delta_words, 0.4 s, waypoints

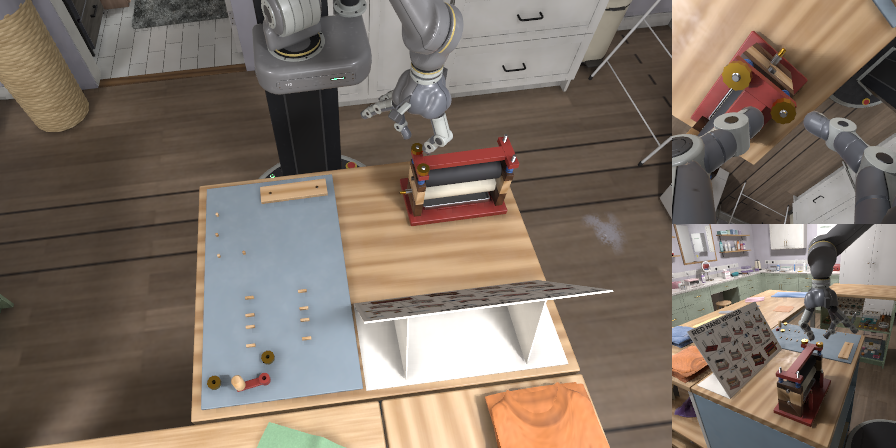R 143 832 756, 0 100 0, -72 0 70, 36, tips 0 -31 176, 30 124 157, 0 29 177, -30 125 157. Base. Camera 1055, -3 84 54, 100 4 0

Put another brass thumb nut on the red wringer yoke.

R left 97 down 20 near 126 ccw 11 open 1t500500500i500500500m500501500r500501500 B500500500
